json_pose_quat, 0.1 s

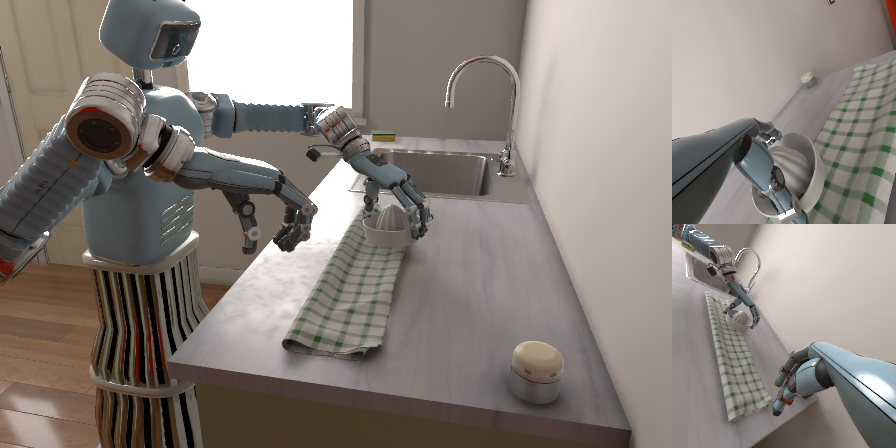R 479 -420 194, 3 3 -100, 77 64 4, 26, tips 16 68 126, 25 110 128, 7 111 128, -11 111 122, -27 113 106. L 595 -4 65, 2 -1 -100, -87 49 -2, 108, tips 16 -25 127, 25 -157 126, 7 -157 126, -12 -152 124, -28 -155 104. Camera 709 -1012 466, -21 91 -37, 98 22 0
{"right": {"position": [0.479, -0.420, 0.194], "rotation": [0.006, 0.426, 0.905, 0.017], "gripper": 0.026, "thumb": [0.016, 0.068, 0.126], "index": [0.025, 0.110, 0.128], "middle": [0.007, 0.111, 0.128], "ring": [-0.011, 0.111, 0.122], "little": [-0.027, 0.113, 0.106]}, "left": {"position": [0.595, -0.004, 0.065], "rotation": [0.006, -0.503, 0.864, -0.008], "gripper": 0.108, "thumb": [0.016, -0.025, 0.127], "index": [0.025, -0.157, 0.126], "middle": [0.007, -0.157, 0.126], "ring": [-0.012, -0.152, 0.124], "little": [-0.028, -0.155, 0.104]}}

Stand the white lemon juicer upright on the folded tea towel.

{"right": {"rotation": [0.007, 0.426, 0.905, 0.017], "thumb": [0.016, 0.069, 0.126], "index": [0.026, 0.110, 0.127], "middle": [0.006, 0.111, 0.127], "little": [-0.028, 0.113, 0.106]}, "left": {"position": [0.568, -0.020, 0.064], "rotation": [0.005, -0.446, 0.895, -0.008], "gripper": 0.100, "thumb": [0.016, -0.035, 0.129], "index": [0.026, -0.150, 0.129], "middle": [0.006, -0.152, 0.127], "ring": [-0.012, -0.151, 0.124]}}
